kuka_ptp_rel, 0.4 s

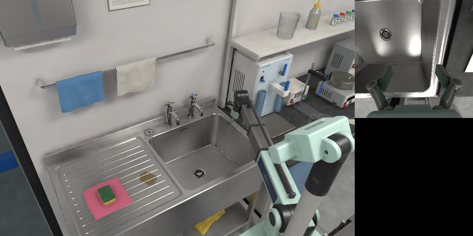R joints 23 97 141 141 0 -97 -23, 725 -293 372, 0 0 -100, 0 -100 0, 96. Torso joints 636. Camera -277 767 1541, 67 -42 -62, -52 -85 2

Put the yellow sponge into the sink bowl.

PTP_REL {A1 -0.93, A2 0.07, A3 -2.7, A4 -2.7, A5 -0.01, A6 -0.06, A7 0.93}
